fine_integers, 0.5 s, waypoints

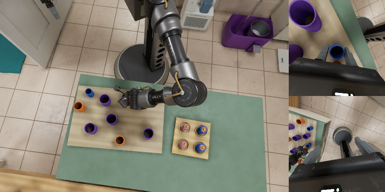R 453 59 428, 0 0 -100, 0 -100 0, 110. L 312 441 47, 13 -37 -92, -94 -34 0, 47. Camera 363 748 1101, -14 -25 -96, -91 41 3
45250,5919,42774,31414,1,1,11000,31169,44124,4712,23446,-16519,4742,4669

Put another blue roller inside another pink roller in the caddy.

45292,5946,42753,31412,-5,-6,11000,31215,44207,5972,23441,-16518,4739,2759
